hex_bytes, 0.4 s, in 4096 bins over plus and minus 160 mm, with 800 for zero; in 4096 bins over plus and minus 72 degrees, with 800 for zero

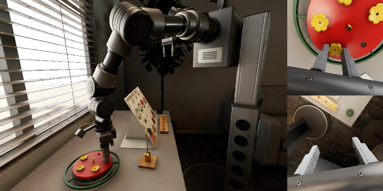R 194 -85 1059, 0 100 0, -61 0 79, 70. L -164 349 485, 0 100 0, -44 0 90, 27. Base. Camera 410, -1 20 98, 100 3 0

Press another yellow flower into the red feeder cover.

8008008008008008005D18028007BB800800800FFA800800800
